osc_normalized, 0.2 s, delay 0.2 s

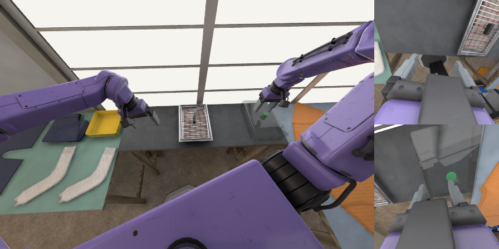R 333 -540 126, 0 1 -100, -37 -93 -1, 56. L 459 15 157, -8 -19 -98, -37 -90 21, 94. Camera 114 -29 612, 49 -22 -84, -40 -92 0

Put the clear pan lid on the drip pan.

[-0.014, -0.047, -0.010, 0.000, 0.000, 0.000, -0.19, 0.000, 0.000, 0.000, 0.000, 0.000, 0.000, -0.99]
